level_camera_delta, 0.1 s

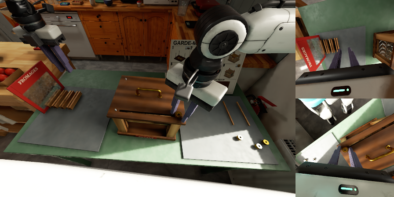R 109 334 187, 0 100 0, -71 0 70, 34. L -365 307 401, 0 100 0, 99 0 -11, 27. Base. Head 6 53. Camera 544, 0 80 61, 100 0 0

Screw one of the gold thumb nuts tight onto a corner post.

R500500500500496500500 L500500500 B500500500 E500500
